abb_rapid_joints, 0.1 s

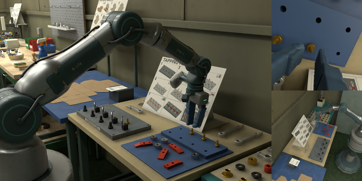R joints 4 55 67 8 58 -2, 730 -18 65, 1 12 -99, 10 99 12, 24. Torso joints 225. Base. Camera -197 -820 560, 60 75 -28, 78 -63 -3
MoveAbsJ [4.0,54.8,66.7,8.2,58.4,-2.4], vmax, fine, tool0;
g_MoveTo 23.6;
Set_torso [225.5];
Set_base [0.0,0.0,0.0];

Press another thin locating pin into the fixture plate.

MoveAbsJ [4.1,55.3,67.0,8.3,57.6,-2.7], vmax, fine, tool0;
